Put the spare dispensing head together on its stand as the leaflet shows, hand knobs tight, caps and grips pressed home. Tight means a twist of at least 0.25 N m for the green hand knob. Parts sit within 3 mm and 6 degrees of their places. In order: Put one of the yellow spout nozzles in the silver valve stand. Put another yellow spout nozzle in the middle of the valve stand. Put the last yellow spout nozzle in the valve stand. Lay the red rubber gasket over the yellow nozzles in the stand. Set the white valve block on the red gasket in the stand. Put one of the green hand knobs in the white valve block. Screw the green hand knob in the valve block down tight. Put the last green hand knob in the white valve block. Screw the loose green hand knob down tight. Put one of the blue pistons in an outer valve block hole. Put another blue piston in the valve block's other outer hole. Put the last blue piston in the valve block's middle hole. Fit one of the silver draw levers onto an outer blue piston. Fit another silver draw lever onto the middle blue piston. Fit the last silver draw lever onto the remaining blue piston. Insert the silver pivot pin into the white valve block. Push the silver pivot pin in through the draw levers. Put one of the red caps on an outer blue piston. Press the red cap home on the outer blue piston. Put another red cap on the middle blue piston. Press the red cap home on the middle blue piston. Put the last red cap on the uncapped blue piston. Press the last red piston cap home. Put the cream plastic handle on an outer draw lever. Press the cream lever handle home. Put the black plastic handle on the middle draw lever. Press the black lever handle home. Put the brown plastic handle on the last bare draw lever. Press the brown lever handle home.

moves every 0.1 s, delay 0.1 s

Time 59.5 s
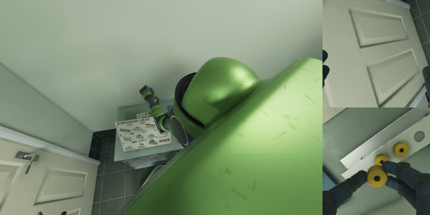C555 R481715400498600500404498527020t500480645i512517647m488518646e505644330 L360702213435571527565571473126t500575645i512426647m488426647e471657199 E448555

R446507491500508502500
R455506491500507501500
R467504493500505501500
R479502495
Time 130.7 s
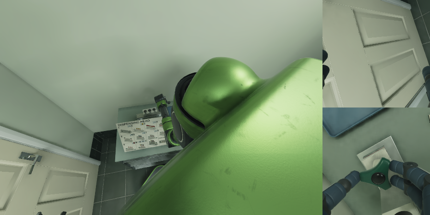C554 R500720407501600500484500401038t500471645i512525647m488526646e519651307 L358698210434571527565571473126t500575645i512426647m488426647e469653197 E448555

Rt500528489i500480493m500480493
Rm500479493
Ri500480493
Rt500526490
hold
R501498499501501500500
R500498499501504500500
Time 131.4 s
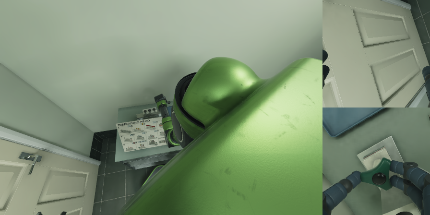C554 R500720407501600500484500401036t500473645i512525646m488526646e519651307 L358698210434571527565571473126t500575645i512426647m488426647e469653197 E448555

R500498499501509500500
R501498499500516500500
R501498499500521500500
R501499499500524500500
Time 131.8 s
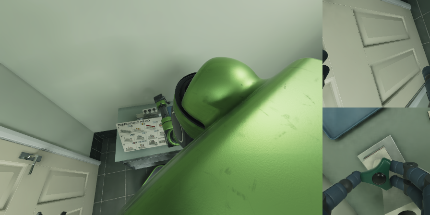C554 R500720407501600500473500404036t500473645i512525646m488526646e518651308 L358698210434571527565571473126t500575645i512426647m488426647e469653197 E448555

R501499498501525500500
R501498499501525500500
R501498499501525500500
R502499499500526500500
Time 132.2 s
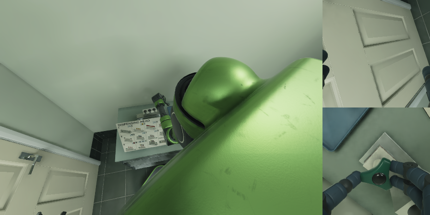C554 R500720407500600500448500415036t500473645i512525646m488526646e516650311 L358698210434571527565571473126t500575645i512426647m488426647e469653197 E448555

R502499499500526500500
R502499498500525499500
R501499498500525499500
R501499498500525500500
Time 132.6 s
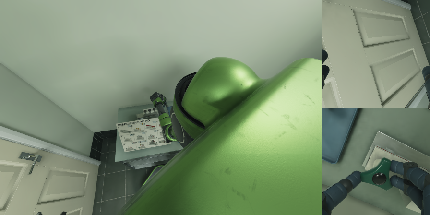C554 R501720407500600500425500433036t500473645i512525646m488526646e514648315 L358698210434571527565571473126t500575645i512426647m488426647e469653197 E448555

R501499498500525500500
R501498498500525500500
R501498498500525499500
R502498498500525499500
